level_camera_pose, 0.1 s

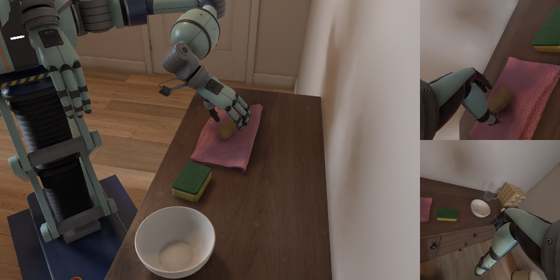R -272 373 626, 0 100 0, 54 0 -84, 96, tips 15 -12 123, 21 106 124, 4 106 125, -13 107 122. L 52 560 804, 30 92 23, -80 11 59, 64, tips 15 -7 125, 21 -86 126, 4 -86 126, -12 -87 122. Camera 1418, 0 61 79, 100 0 0
R432593407500600500554500416096t500500500i500500500m500500500r500500500 L513640451530592523420511559064t500500500i500500500m500500500r500500500

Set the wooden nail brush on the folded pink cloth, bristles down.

L512630451530592523420511559063
